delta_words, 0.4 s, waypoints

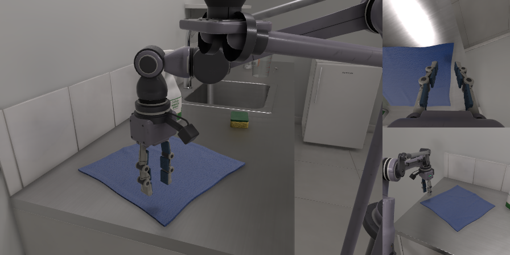R -67 323 499, 0 100 1, -66 1 -75, 39. Camera 405, 0 38 92, 100 -1 0

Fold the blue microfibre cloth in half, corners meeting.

R left 4 down 3 near 4 ccw 1
